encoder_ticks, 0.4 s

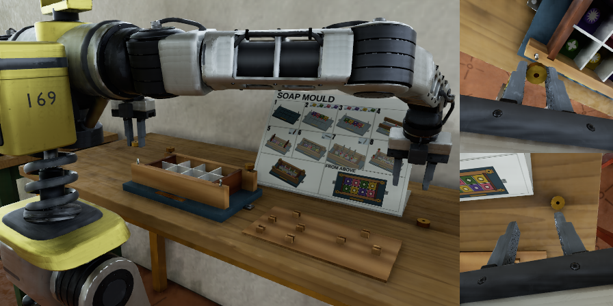R joints 98 76 -113 74 102 -58 -15, 485 -529 951, 31 6 -95, 18 -98 0, 48. L joints 98 47 -105 136 -92 80 -76, 292 145 980, 0 0 -100, 27 -96 0, 26. Torso joints 459. Base. Camera -335 -616 1233, 78 55 -29, 57 -82 0
3163,2908,761,2885,3204,1387,1873,48,3167,2586,858,3600,998,2959,1184,26,459,0,0,2048

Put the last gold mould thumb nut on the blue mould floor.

3046,2866,785,2728,3332,1462,1679,48,3167,2586,858,3600,998,2959,1183,16,459,0,0,2048
